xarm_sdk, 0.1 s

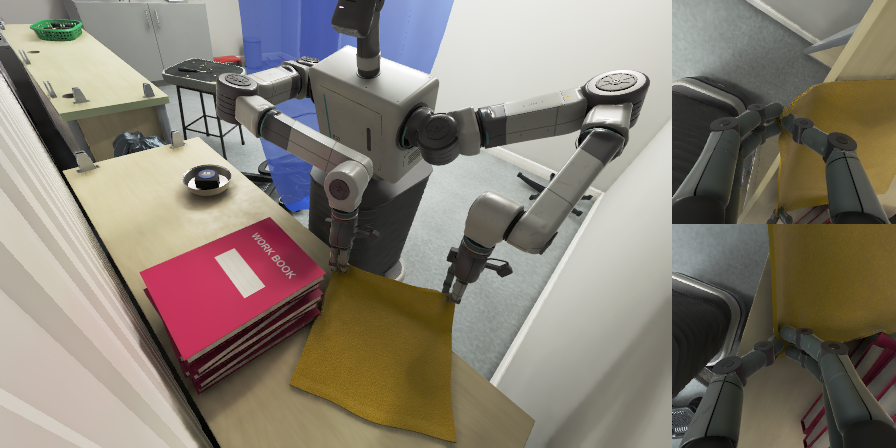R 425 263 44, 3 16 -99, 90 42 9, 0, tips 0 -8 145, 12 4 147, -12 8 146. L 312 502 74, 5 6 -100, 91 41 7, 0, tips 0 5 142, 12 -9 145, -12 -9 145. Camera 832 559 633, -57 -48 -67, -71 70 11
right.set_servo_cartesian([424.6, 262.9, 44.0, 174.6, -7.6, 115.8])
right.set_gripper_position(0)
right.move_thumb(0.0, -8.1, 145.3)
right.move_index(11.5, 3.6, 146.7)
right.move_middle(-11.5, 7.7, 146.0)
left.set_servo_cartesian([311.5, 502.3, 73.8, 176.2, -2.2, 114.1])
left.set_gripper_position(0)
left.move_thumb(0.0, 5.4, 141.8)
left.move_index(11.5, -9.1, 145.2)
left.move_middle(-11.5, -8.5, 144.6)

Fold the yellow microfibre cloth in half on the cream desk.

right.set_servo_cartesian([424.2, 258.6, 69.8, 174.8, -7.5, 115.7])
right.move_thumb(0.0, 5.4, 139.3)
right.move_index(11.5, -7.4, 141.7)
right.move_middle(-11.5, -2.3, 141.9)
left.set_servo_cartesian([311.7, 502.3, 73.8, 176.2, -2.2, 114.2])
left.move_thumb(0.0, -13.0, 131.0)
left.move_index(11.5, 8.6, 136.2)
left.move_middle(-11.5, 7.9, 136.8)
